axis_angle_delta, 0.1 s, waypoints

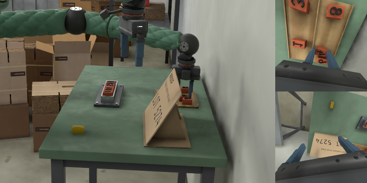R 622 -401 279, 0 0 -100, 0 100 0, 110. L 971 -129 32, 0 0 -100, 89 -45 0, 36. Camera 98 -1664 625, 38 87 -32, 92 -39 4

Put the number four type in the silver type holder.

right position: 0.0 0.0 0.0; rotation: -0.71 -0.70 -0.02 0.1
left position: -0.2 0.2 2.3; rotation: -0.45 -0.73 0.51 0.4; gripper: 2.6
